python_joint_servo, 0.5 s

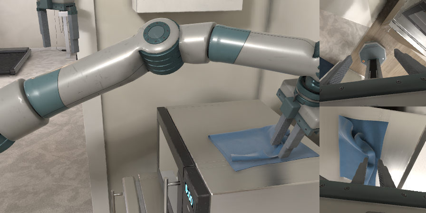R joints 123 38 102 46 65 100 141, 490 -787 40, 23 28 -93, -59 -72 -37, 30. L joints 131 8 -86 90 -49 98 -93, 438 -67 208, 0 0 -100, 0 -100 0, 128. Torso joints 742. Camera -246 -932 442, 76 52 -39, 57 -82 0
right.servo_j([2.150, 0.665, 1.783, 0.803, 1.139, 1.744, 2.453])
right.gripper.move(0.030)
left.servo_j([2.294, 0.136, -1.507, 1.578, -0.848, 1.703, -1.624])
left.gripper.move(0.128)
torso.move(0.742)

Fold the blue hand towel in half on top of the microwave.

right.servo_j([2.118, 0.536, 1.741, 0.788, 1.087, 1.672, 2.269])
left.servo_j([2.294, 0.135, -1.507, 1.577, -0.848, 1.704, -1.624])
